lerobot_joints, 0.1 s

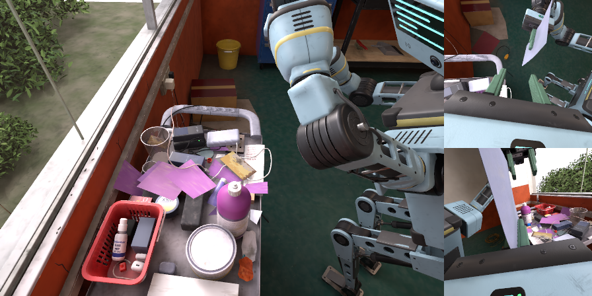R joints 99 -4 -27 73 -68 79 -51, 532 110 1048, -38 92 3, 92 38 2, 2. L joints -2 127 73 86 -43 85 -24, 515 250 1148, 24 -54 -81, -90 -43 2, 50. Torso joints 255. Camera 135 859 1458, 51 -48 -71, -68 -73 0
{"right_j1.pos": 99.4, "right_j2.pos": -3.6, "right_j3.pos": -26.8, "right_j4.pos": 72.9, "right_j5.pos": -68.2, "right_j6.pos": 78.8, "right_j7.pos": -50.8, "right_grip.pos": 2, "left_j1.pos": -1.9, "left_j2.pos": 127.3, "left_j3.pos": 73.4, "left_j4.pos": 86.1, "left_j5.pos": -42.6, "left_j6.pos": 84.8, "left_j7.pos": -24.5, "left_grip.pos": 45, "t1.pos": 255.1}

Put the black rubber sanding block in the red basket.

{"right_j1.pos": 99.9, "right_j2.pos": -3.2, "right_j3.pos": -27.5, "right_j4.pos": 72.7, "right_j5.pos": -67.1, "right_j6.pos": 78.5, "right_j7.pos": -43.0, "right_grip.pos": 0, "left_j1.pos": -2.7, "left_j2.pos": 126.5, "left_j3.pos": 70.5, "left_j4.pos": 83.3, "left_j5.pos": -47.0, "left_j6.pos": 91.3, "left_j7.pos": -26.6, "left_grip.pos": 50, "t1.pos": 254.0}
